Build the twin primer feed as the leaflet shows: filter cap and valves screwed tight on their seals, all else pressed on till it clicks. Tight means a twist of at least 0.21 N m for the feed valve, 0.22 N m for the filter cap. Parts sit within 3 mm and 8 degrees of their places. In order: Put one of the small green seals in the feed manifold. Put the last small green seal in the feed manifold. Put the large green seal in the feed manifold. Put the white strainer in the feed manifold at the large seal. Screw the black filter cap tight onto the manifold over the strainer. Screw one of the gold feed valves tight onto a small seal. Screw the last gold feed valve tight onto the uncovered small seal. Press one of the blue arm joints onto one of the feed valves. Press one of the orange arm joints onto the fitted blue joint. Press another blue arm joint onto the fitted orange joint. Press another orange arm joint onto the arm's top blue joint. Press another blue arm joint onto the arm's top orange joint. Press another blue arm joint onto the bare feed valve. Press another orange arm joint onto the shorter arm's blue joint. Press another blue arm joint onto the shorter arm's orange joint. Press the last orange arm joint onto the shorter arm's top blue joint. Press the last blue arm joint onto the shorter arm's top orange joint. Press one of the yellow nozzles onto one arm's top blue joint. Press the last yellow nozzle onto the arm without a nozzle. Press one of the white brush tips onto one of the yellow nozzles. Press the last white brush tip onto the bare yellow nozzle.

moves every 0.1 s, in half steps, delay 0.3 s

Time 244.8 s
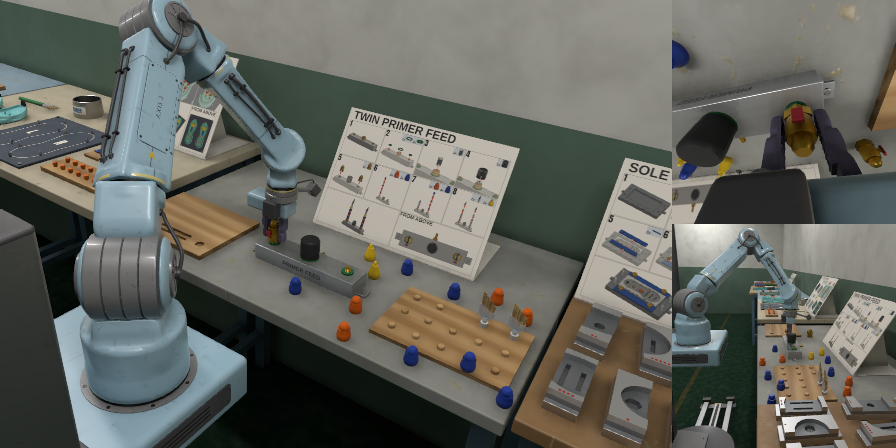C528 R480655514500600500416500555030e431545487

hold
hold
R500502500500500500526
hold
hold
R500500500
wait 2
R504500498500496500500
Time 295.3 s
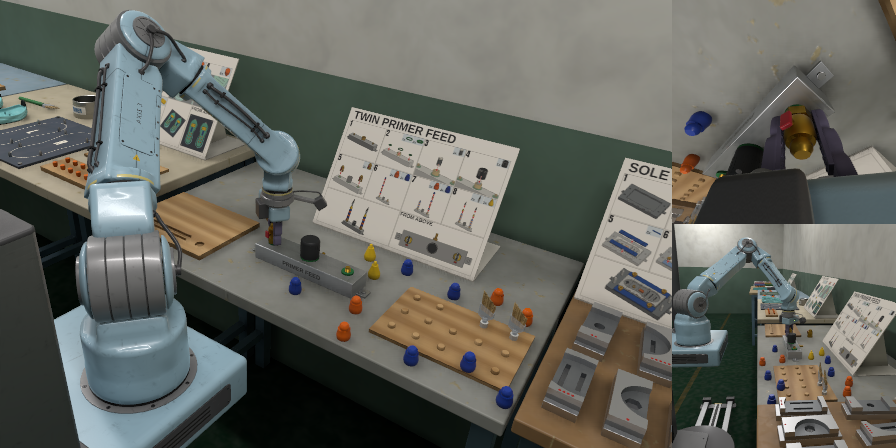C528 R478656512500600500465501594028e418554492

R500500500500502500512
hold
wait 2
R500500496
hold
hold
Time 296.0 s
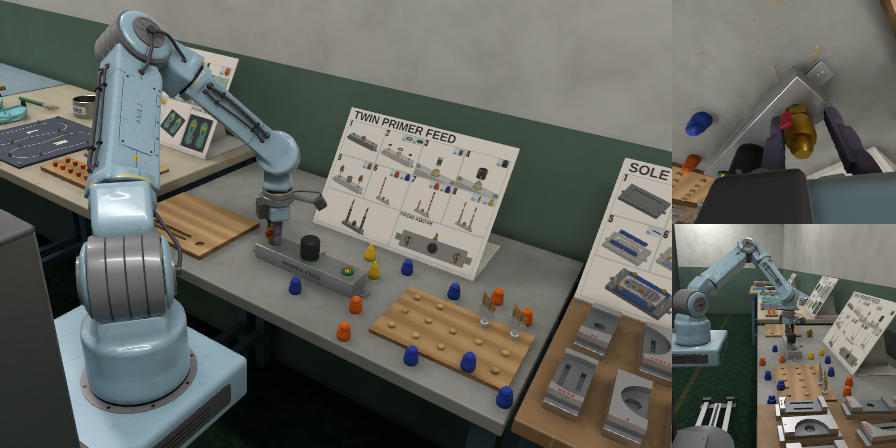C528 R478656512500600499466501594040e418554492

hold
R500496498
R500488498
R500480500
R500474500
R502468500
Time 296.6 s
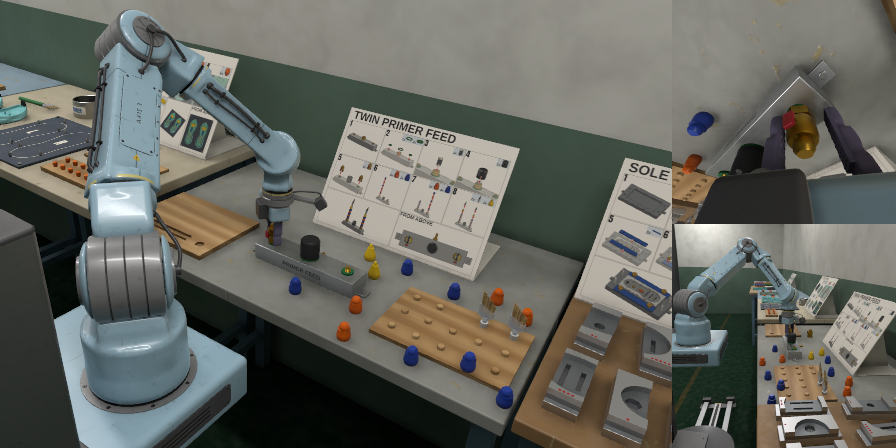C528 R478656512500600500466501594040e418553491

R500464500
R500464500e485490489
R500466500500498500500e478498494
R500478502500492500500
R502488502500484500500
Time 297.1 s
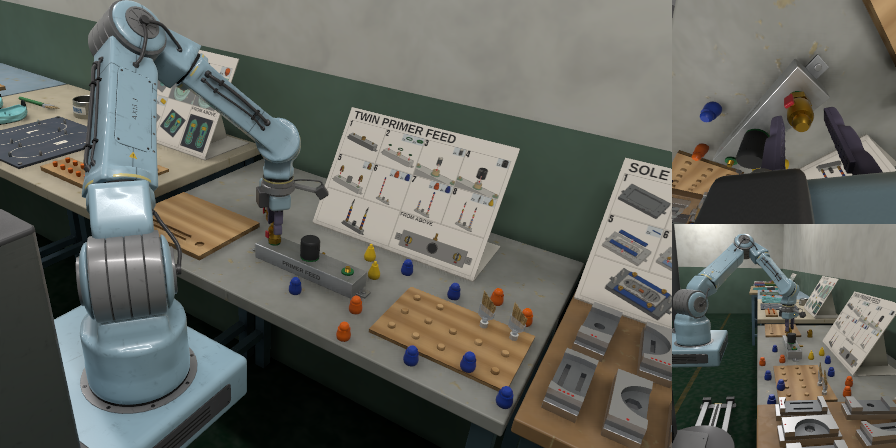C528 R478649512500600500466500594040e417549488

R504492502500474500500
R506490505500466500500
R505490507500464500500
R503490510500462500500
R503494512498462500500
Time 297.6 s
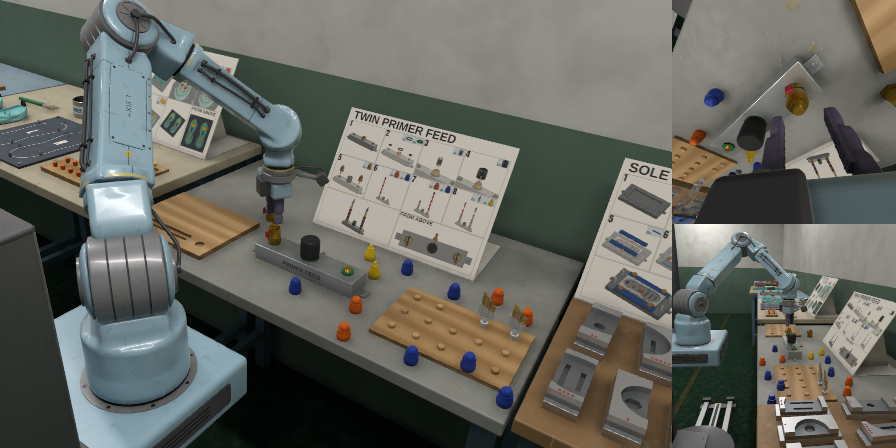C528 R478643512500600500455500589040e415547486

R503496516498464500500
R503498516500464500500
R503498516500462500500
R503498516500462500500
R500498518500464500500
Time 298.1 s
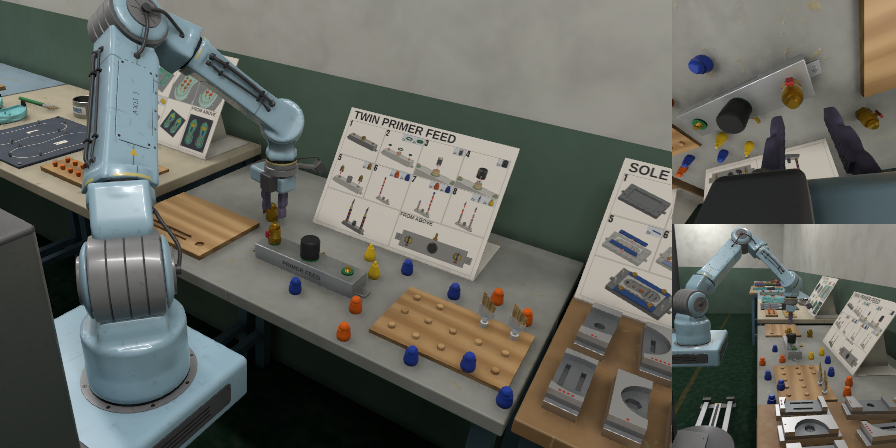C528 R479641515501600499427501568040e420543484

R500498518500464502500
R500500518500464502500
R500500518500464500500
R500500518500462500500
R500500518500462500500
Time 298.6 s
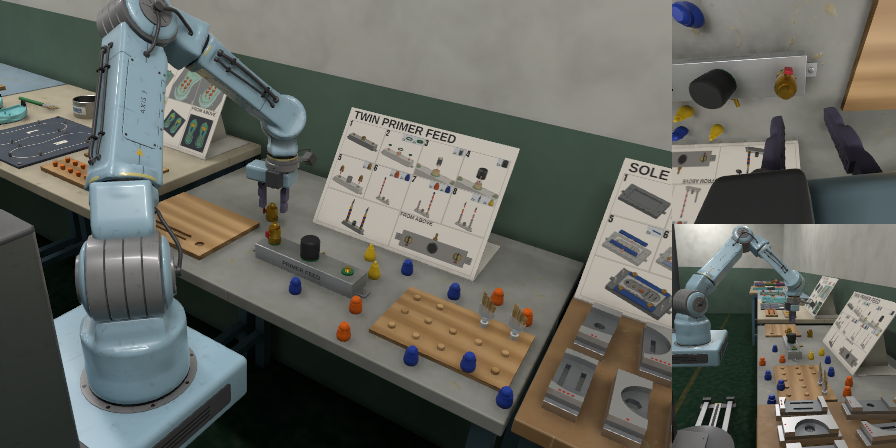C528 R480640520500600499406500535040e425542483

R501500516500464500500
R499500516500464500500
R498500518500462500500
R498500518500462500500
R498500518500462500500
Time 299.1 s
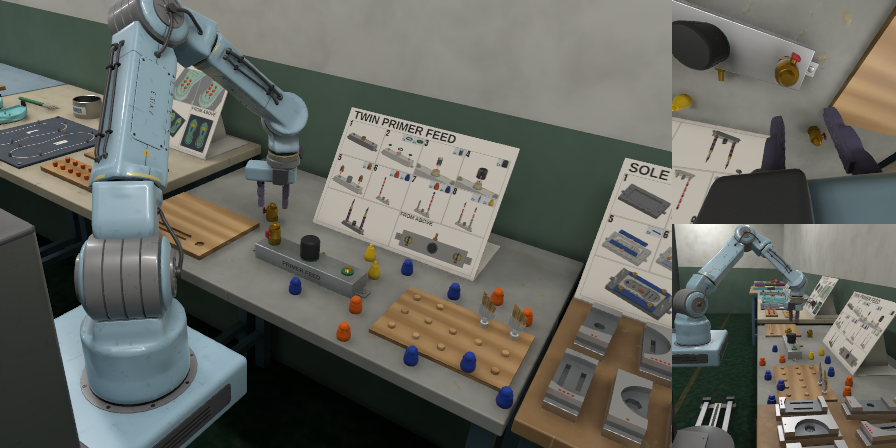C528 R480640525501600499400501501040e429541483

R498500518500464500500
R498500518500464500500
R496500518500464502500
R497500516500462502500
R495500516500462500500
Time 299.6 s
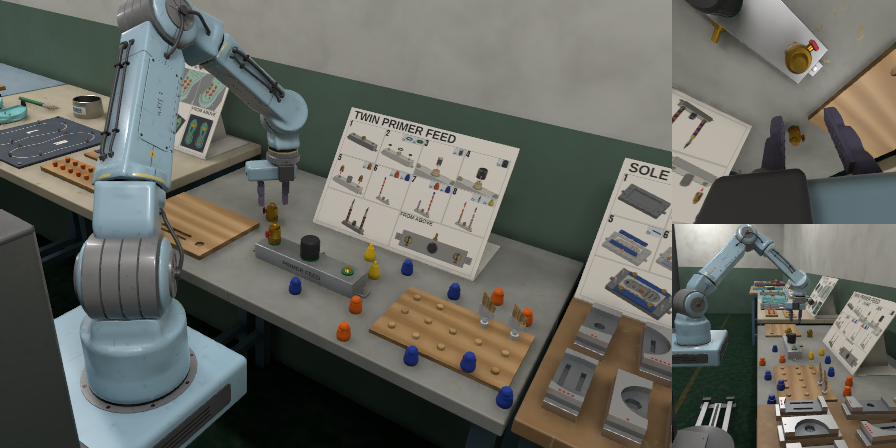C528 R479640530501600499406501466040e433541483

R495500516500464500500
R494500518500464500500
R494500518500462500500
R495500516500462500500
R495500516500464500500
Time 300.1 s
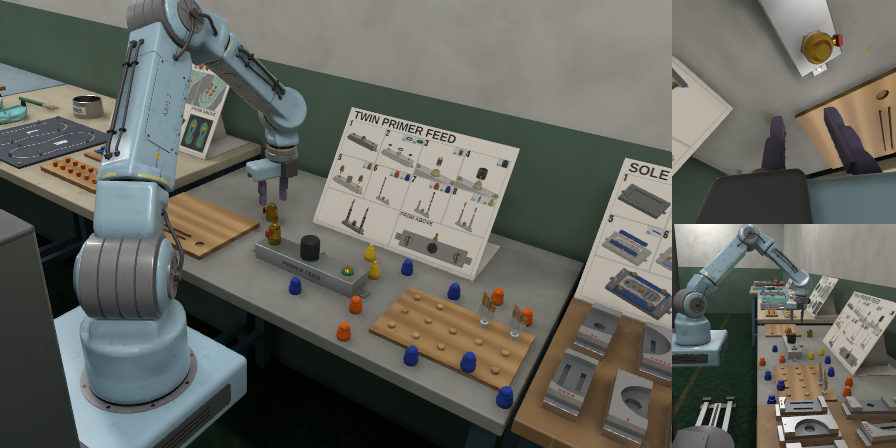C528 R478640534500600499421500438040e435541484

R495500516500462500500
R493500515500464500500
R495500516500464500500
R495500516500464500500
R495502514500462500500
